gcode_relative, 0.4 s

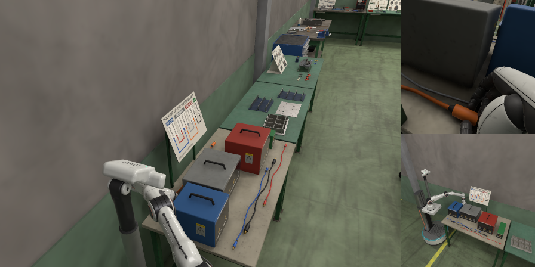R 689 408 -2, 44 0 -90, -1 -100 0, 8, tips 24 45 154, 25 86 156, 9 62 104, -14 57 93, -30 56 84. Base. Camera -517 -229 1318, 80 29 -52, 32 -95 -3

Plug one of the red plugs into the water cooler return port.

G91 G1 X0.0 Y0.2 Z4.1 A0.0 B0.0 C0.0 S0.0
M100 (thumb) 1.6 11.9 -6.3
M100 (index) 2.0 -11.0 -6.4
M100 (middle) 0.1 -0.2 -6.2
M100 (ring) 0.1 -0.3 -5.1
M100 (little) 0.5 1.1 -3.9
